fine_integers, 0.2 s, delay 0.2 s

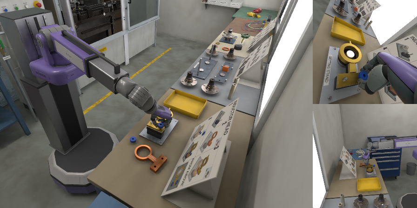R 725 -36 955, 0 -1 -100, 60 80 -1, 20, tips 16 29 121, 24 63 123, 6 66 122, -8 28 65, -16 31 56. Camera 1012 -617 1594, -37 69 -62, 86 50 4
72534,-3575,95547,9903,29776,-228,2034,1624,2921,12135,2390,6308,12292,648,6604,12226,-783,2828,6467,-1648,3134,5617

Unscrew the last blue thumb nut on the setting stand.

72630,-3707,95587,-5994,30832,2,575,1560,4448,11624,2199,5179,12005,623,5947,12007,-799,2826,6333,-1589,3147,5665
